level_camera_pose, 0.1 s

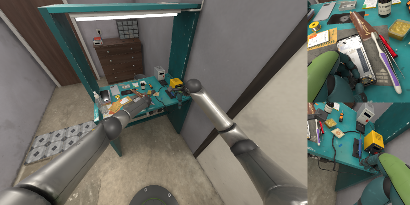R 161 485 488, 0 100 0, -5 0 100, 96, tips 15 -12 123, 21 106 124, 4 106 125, -13 107 122, -28 104 102. L -69 684 624, 29 93 24, 75 -6 -65, 3, tips 18 -34 106, 19 -60 109, 6 -43 74, -10 -40 65, -21 -39 58. Camera 693, 0 72 70, 100 0 0
R540621372500600500495500600096t500500500i500500500m500500500r500500500l500500500 L483671406529593524575494435003t500500500i500500500m500500500r500500500l500500500

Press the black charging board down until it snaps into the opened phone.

L483669406525594523574497433003t501500500r500500501l500500501
